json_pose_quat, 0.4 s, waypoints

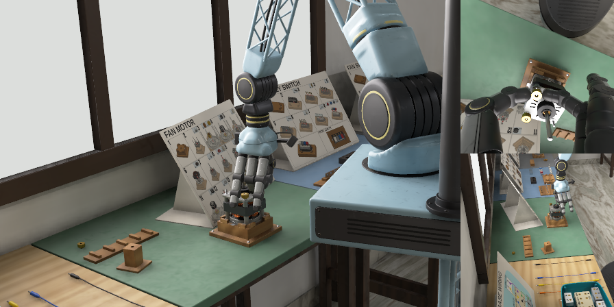R 488 -289 920, 0 0 -100, -2 100 0, 18, tips 0 -23 157, 30 102 174, 0 19 160, -30 108 170. Base. Camera -184 1257 1524, 42 -86 -29, -90 -42 -6
{"arm": {"position": [0.488, -0.289, 0.920], "rotation": [0.001, -0.009, 1.000, 0.000], "gripper": 0.018, "thumb": [0.000, -0.023, 0.157], "index": [0.030, 0.102, 0.174], "middle": [0.000, 0.019, 0.160], "ring": [-0.030, 0.108, 0.170]}, "base": [0.000, 0.000, 0.000]}

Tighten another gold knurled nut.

{"arm": {"rotation": [0.001, -0.016, 1.000, -0.001], "gripper": 0.026, "thumb": [0.000, -0.026, 0.157], "index": [0.030, 0.117, 0.164], "middle": [0.000, 0.023, 0.160], "ring": [-0.030, 0.119, 0.162]}}
